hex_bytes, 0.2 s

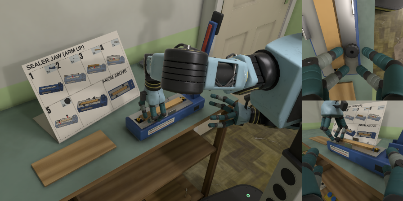R 260 665 803, -98 1 18, 18 -1 98, 112, tips 19 -66 131, 19 66 131, -19 66 131, -19 -66 131. L 29 669 763, 0 100 0, 53 0 -85, 31, tips 19 23 131, 19 -24 131, -19 -14 129, -19 14 129. Base. Camera 757, 2 62 79, 100 -4 0

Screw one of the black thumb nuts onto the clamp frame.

800800800800800800000800800800800800800800800800800800800800800800800800800B4380080080080081D80A8007D680D80082380D800800800
